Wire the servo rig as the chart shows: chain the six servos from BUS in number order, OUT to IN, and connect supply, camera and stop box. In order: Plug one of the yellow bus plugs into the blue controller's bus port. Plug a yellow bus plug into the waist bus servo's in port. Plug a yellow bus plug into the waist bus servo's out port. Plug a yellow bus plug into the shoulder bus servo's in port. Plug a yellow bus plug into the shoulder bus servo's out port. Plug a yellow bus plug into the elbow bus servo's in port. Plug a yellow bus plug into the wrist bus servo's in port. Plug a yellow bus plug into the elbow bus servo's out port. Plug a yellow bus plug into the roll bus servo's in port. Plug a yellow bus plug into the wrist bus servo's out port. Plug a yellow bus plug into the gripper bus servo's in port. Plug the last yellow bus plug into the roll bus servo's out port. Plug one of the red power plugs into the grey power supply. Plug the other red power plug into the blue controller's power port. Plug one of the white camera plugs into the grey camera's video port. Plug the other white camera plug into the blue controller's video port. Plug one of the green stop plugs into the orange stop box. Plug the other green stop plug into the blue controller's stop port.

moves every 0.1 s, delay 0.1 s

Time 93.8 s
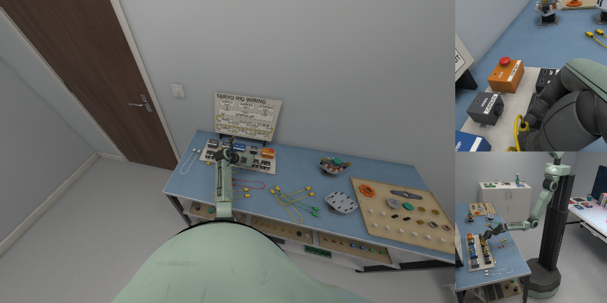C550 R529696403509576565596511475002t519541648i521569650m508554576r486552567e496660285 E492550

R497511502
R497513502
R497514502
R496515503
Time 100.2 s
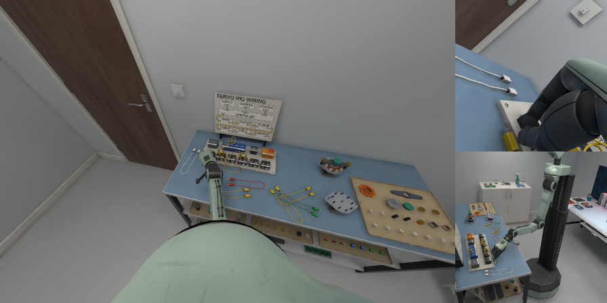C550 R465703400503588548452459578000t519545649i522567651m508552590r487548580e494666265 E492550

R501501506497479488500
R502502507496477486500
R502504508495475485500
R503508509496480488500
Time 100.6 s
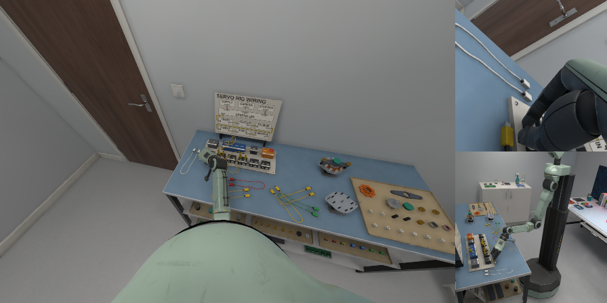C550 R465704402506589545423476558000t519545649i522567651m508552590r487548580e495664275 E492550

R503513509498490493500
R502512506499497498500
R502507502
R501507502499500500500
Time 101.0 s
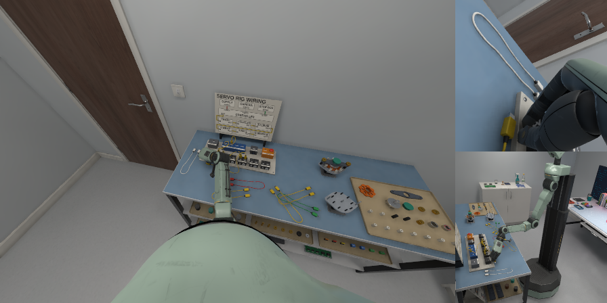C550 R466707406507590544413484547000t520546649i522567651m508552590r487548580e495660285 E492550

hold
Rt500498500
R500507500
R498507495t499498500
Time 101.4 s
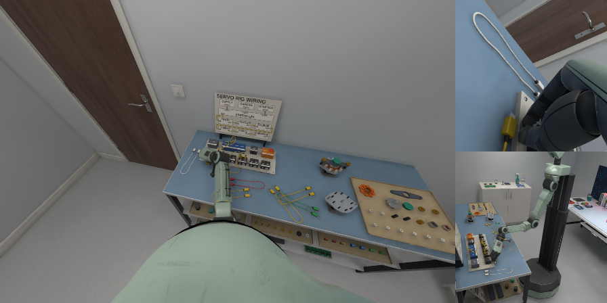C550 R466707406507590543413485547000t520546648i522567651m508552590r487548580e495660285 E492550

R496507490
R495509488t501497501
R495509487t501499500i500500499
R495507485t505498501
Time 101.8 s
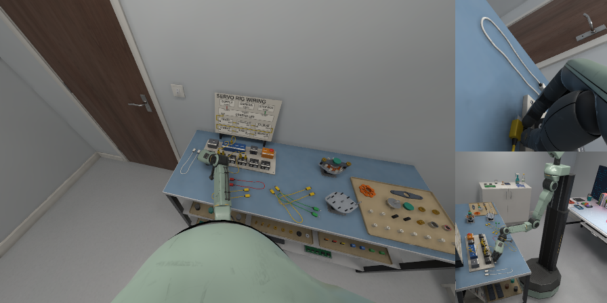C550 R465708402507590544413484547000t515546648i522567651m508552590r487548580e495661281 E492550

R494507484t506498501
R494507485t507497502
R496507487t506498501
Rt506502500i501495499m500500499r500500499
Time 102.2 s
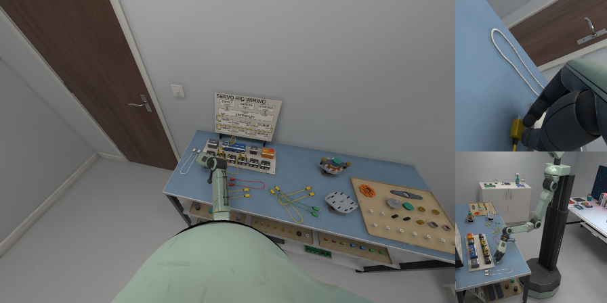C550 R463709396507590544413484547000t515547648i522568650m508552590r487548580e494663276 E492550

R499507496t505506498i501491497m500500496r500500496
hold
Rt505505499i501494498m500500496r500500496
R499501497t505503500i501496499m500500498r500500499
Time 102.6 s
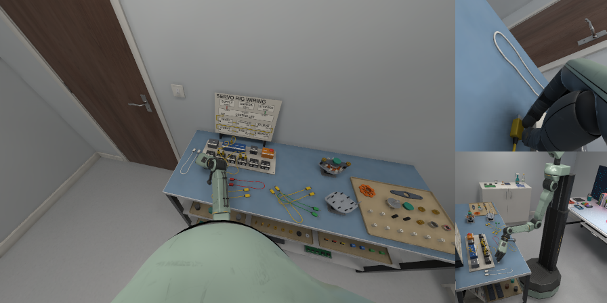C550 R462709396507590544413484547000t515548647i522565649m508553586r487548576e494664275 E492550

R499492496t505497501i500502500m500500501r500500501
R499479495t504489501i499510500m500500503r500500504
R499468493t501487501i498513501m500500505r500500504
R499467491m500500503
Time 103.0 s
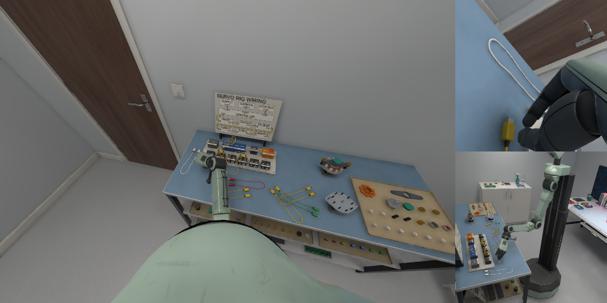C550 R462702393507590543413484547000t520542648i522570649m508553587r487548578e495664273 E492550

R499470491
R498480494
R499491498
hold
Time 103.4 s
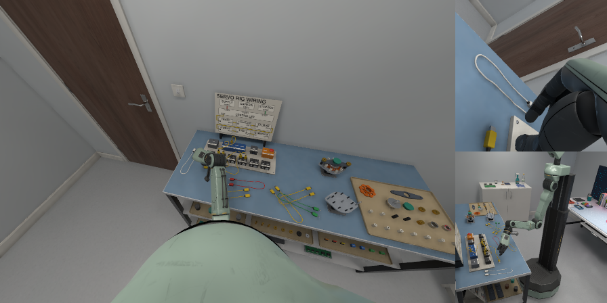C550 R462691390507590543413484547010t519535649i521577650m508553589r487548579e494664272 E492550

R500500501
hold
hold
R504498499502489499500t500501500i500499500
R509497498504477498500
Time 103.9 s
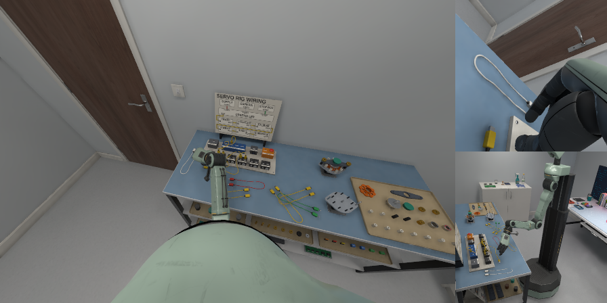C550 R462691390507590543413485547010t519535649i521577650m508553589r487548579e494664273 E492550

R511496497504471498500
R511497498504468498500
R510497499505466498500
R510498499505463498500
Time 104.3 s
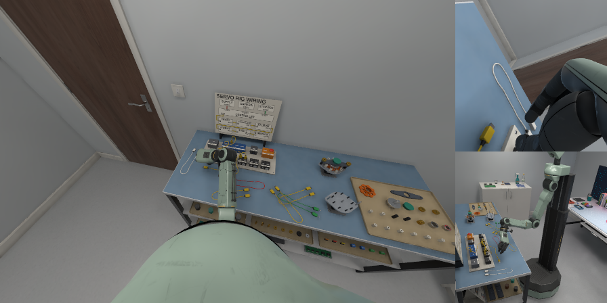C550 R465690389491587549401486508009t519536649i521576650m508553589r487548579e498662280 E492550

R511499499505461497500
R511501500505462497500
R508504501504463497500
R505506502504467497500
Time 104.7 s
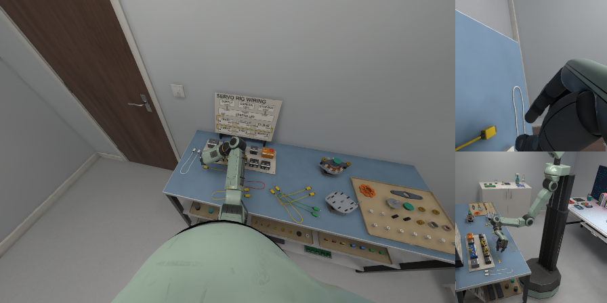C550 R468689389467583545413492452009t519536649i521576650m508553589r487548579e503653297 E492550

R502507502503472498500
R500506501502481498500
hold
R500500500500498499500
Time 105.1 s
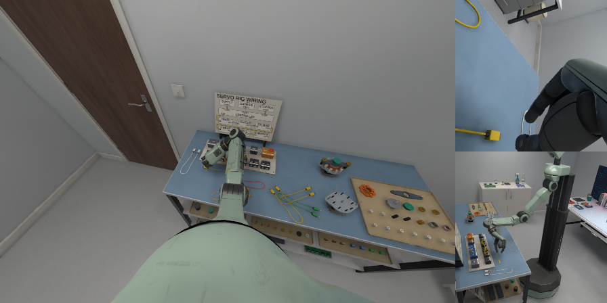C550 R469692389453582533440497420009t519536649i521576650m508553589r487548579e504642312 E492550

hold
hold
R495513504t500498500i499502500
R492525507
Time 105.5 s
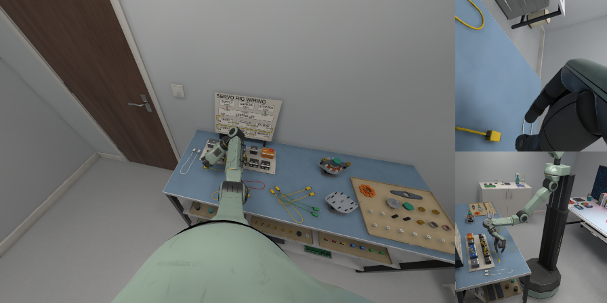C550 R469692389453582532441498419009t519536649i521576650m508553589r487548579e503641313 E492550

R491529507499499500500i500502500
R493528507i500501500
R495525505
R497521503
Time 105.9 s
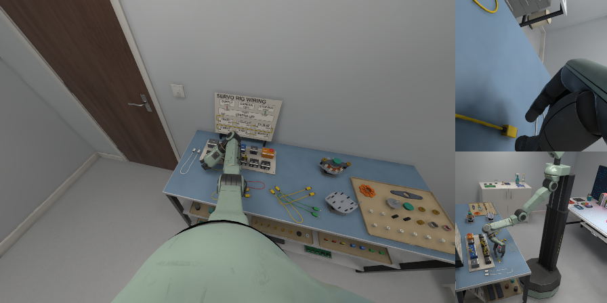C550 R466703392453583531442497419012t519534649i521577650m508553589r487548579e502634319 E492550

R498514502501500499500
R499506501
hold
hold
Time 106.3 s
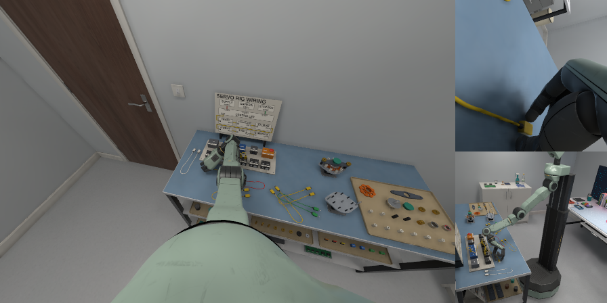C550 R464710393453583531442498418011t519535648i521578650m508553589r487548579e501629323 E492550

Rt501502500i500498500
Rt501505500i501495500
hold
Rt501504500i501494500
Rt500504500i501494500
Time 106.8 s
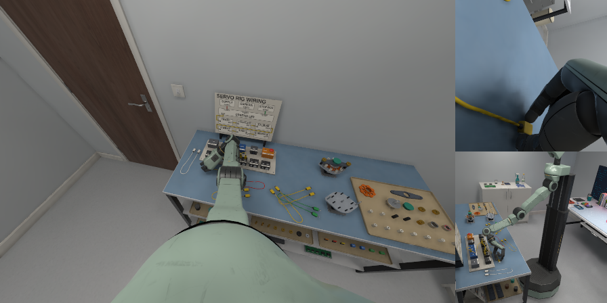C550 R464710393453583531442498419007t519538648i521576651m508553589r487548579e501630323 E492550

Ri501493499
Rt500500499i500496499
Rt500501499i501495498m500500498r500500499
R501502500500501500500t500503499i501494498m500500497r500500497
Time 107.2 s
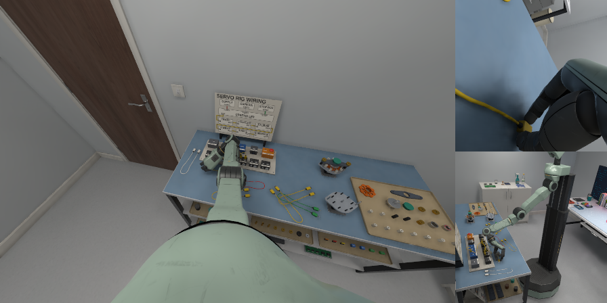C550 R464710393453583531442498419004t519540649i521573651m508553589r487548579e501630323 E492550

R501502499502505503500i501495499m500500497
R501502498504508506500m500500498r500500497
R501502496506511507500m500500498
R500503496508514509500
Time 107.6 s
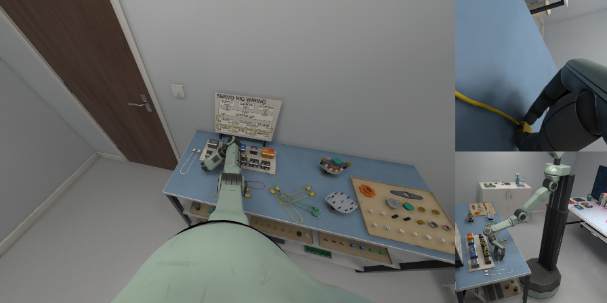C550 R464710393451579536437497422004t519539648i521572650m508553586r487548576e503637317 E492550

R500504495508513509500
R500503495507511507500
R500503497505508505500
hold
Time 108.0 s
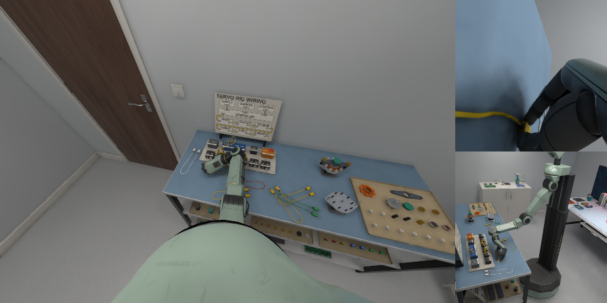C550 R464711392451569553424497435004t519539648i521571651m508553585r487548575e504650301 E492550

hold
Rt502503499r500501500
Rt503509498i501493498
Rt503515496i502486496m500500498r500501498
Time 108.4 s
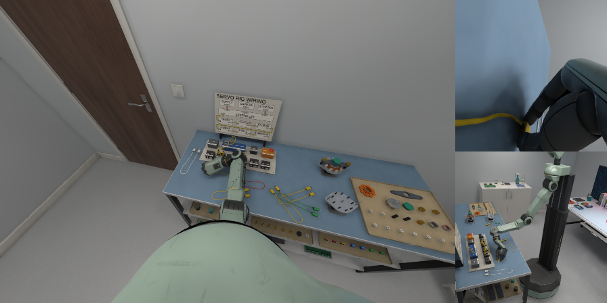C550 R465711392451567556422496437004t519539648i521571651m508553585r487549575e504652298 E492550

Rt504522493i503480492m500500496r500500497
Ri504479492r500500497
Rm500500496r500501497
Rm500500496r500501497
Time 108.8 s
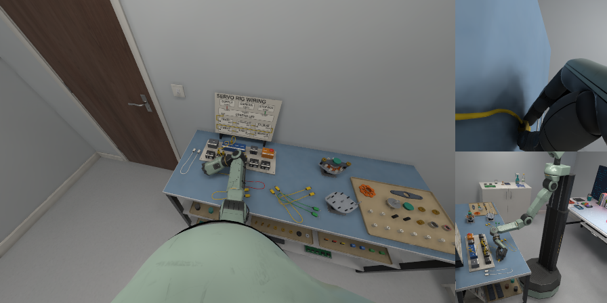C550 R464711392451567556422496437001t519541648i522571650m508553581r487549572e504652298 E492550

Rr500501497
Rm500501497r500501497
R500501500e500507499
Re499513498
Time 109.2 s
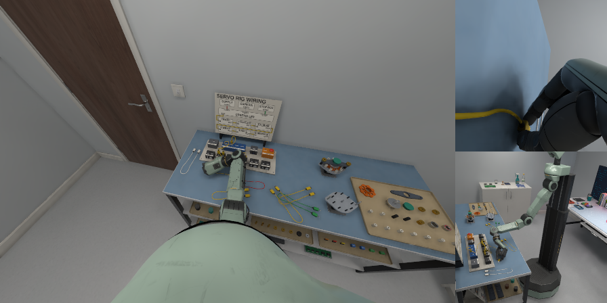C550 R464710392451567556422496437002t520541648i522571650m508554577r487551569e504652298 E492550

Re499516497
Re499517497
Re499520497
Re499521498
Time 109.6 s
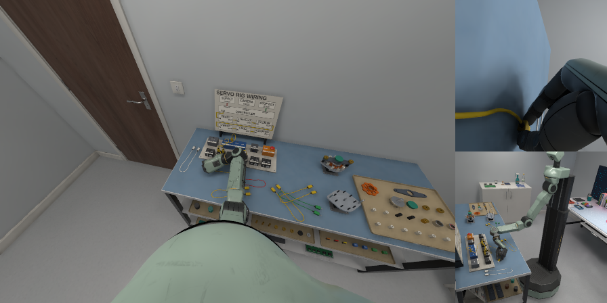C550 R465704392451567556422496437002t520541648i522571650m508554576r487551568e504652297 E492550

Re500520499
Re500519499
Re500517499
R499502500e500515500
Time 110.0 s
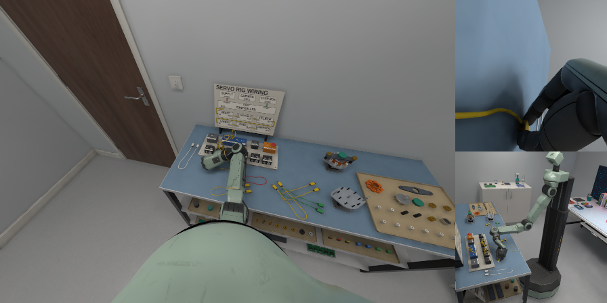C550 R464695392451567556422496437002t520541648i522571650m508554576r487551568e504652297 E492550

Re500512500
hold
hold
hold
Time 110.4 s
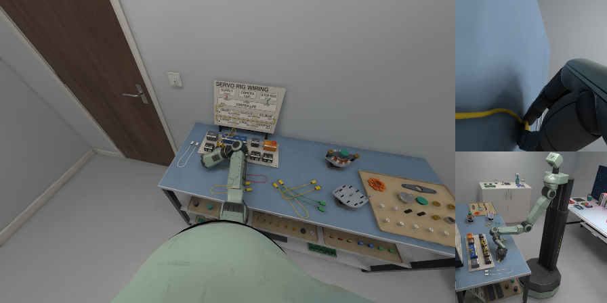C550 R464691392451567556422496437002t520541648i522571650m508554576r487551568e504653296 E492550

hold
R499492501494503498500
R498483502488506495500t504520494m500500499
R497483503481511492500
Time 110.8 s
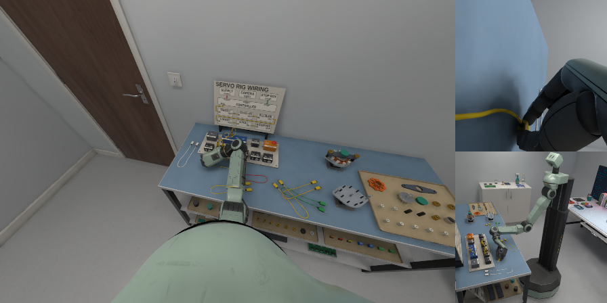C550 R464689392455571554420494440002t520541648i523571650m508554576r487551568e504653297 E492550

R497488504475516490500t504514496i501486495r499501499
R497490505473519489500t503513496i501487496
R497492506474521488500t503512496i501488496
R496492506474523488500t501509497i501491497
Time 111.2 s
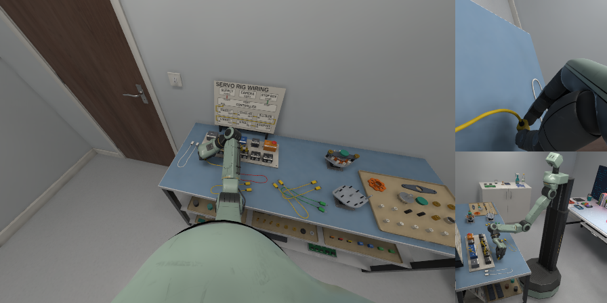C550 R464685393479593531407490465002t522541648i521571651m508554576r486552567e501648304 E492550

R496492506475525487500i501490497
R497493507476527486500t500510497i502488496
R497493507478530486500t500512496i502486495
R497493507480532485500t501515496i503484495
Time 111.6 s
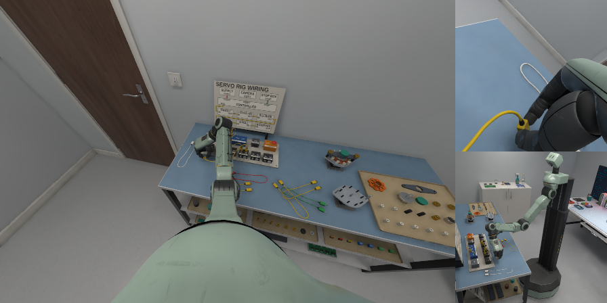C550 R464682394504600496400505506002t522541648i521572650m508554576r486552567e496640314 E492550

R498494507482533485500t501518494i503481493
R499495508484535485500t501520493i503479492
R499495508487536485500
R499494508490537485500i504479492
